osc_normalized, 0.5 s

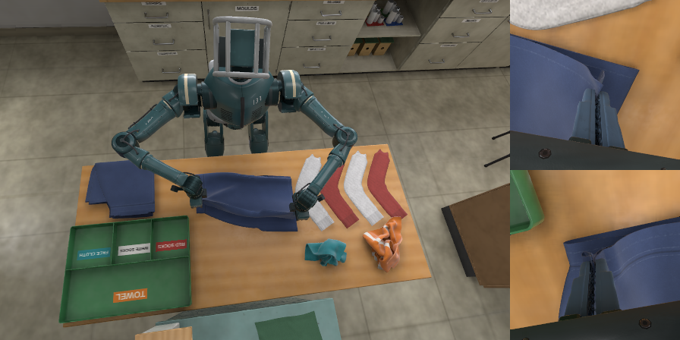R 429 -219 78, -1 0 -100, -100 0 1, 4. L 533 210 105, 0 0 -100, 100 0 0, 3. Base. Camera 806 -107 1323, -37 12 -92, 12 99 8

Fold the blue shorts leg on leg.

[-0.130, 0.009, 0.217, 0.000, 0.000, 0.000, 1.00, -0.248, 0.013, 0.379, 0.000, 0.000, 0.000, 0.90, 0.000, 0.000, 0.000]
